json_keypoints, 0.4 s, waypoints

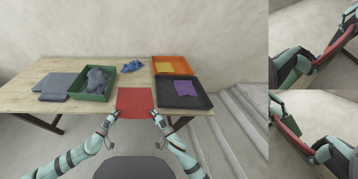R 408 -108 798, 73 35 -59, 53 26 81, 20, tips 13 23 104, 17 55 105, 3 57 105. L 407 101 798, 72 -36 -59, -53 26 -81, 18, tips 13 -25 104, 17 -55 105, 3 -56 105. Base. Head 0 40. Camera 162 0 1327, 65 0 -76, 0 -100 0
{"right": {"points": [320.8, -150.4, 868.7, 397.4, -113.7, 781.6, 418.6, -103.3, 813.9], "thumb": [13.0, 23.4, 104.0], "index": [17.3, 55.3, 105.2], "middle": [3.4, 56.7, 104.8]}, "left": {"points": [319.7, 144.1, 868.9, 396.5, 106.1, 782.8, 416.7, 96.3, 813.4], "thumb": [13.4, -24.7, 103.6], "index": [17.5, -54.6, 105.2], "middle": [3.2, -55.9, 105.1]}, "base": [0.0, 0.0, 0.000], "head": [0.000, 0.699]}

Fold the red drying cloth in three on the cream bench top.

{"right": {"points": [312.0, -154.1, 867.9, 389.5, -116.2, 782.5, 408.8, -107.0, 811.9], "thumb": [13.0, 24.4, 104.1], "index": [17.3, 52.7, 104.9], "middle": [3.4, 54.7, 104.3]}, "left": {"points": [312.0, 148.7, 867.3, 390.5, 110.3, 783.3, 408.6, 101.4, 811.3], "thumb": [13.0, -24.5, 104.1], "index": [17.8, -51.3, 104.3], "middle": [3.2, -53.2, 104.4]}, "base": [-0.6, -0.3, 0.000]}
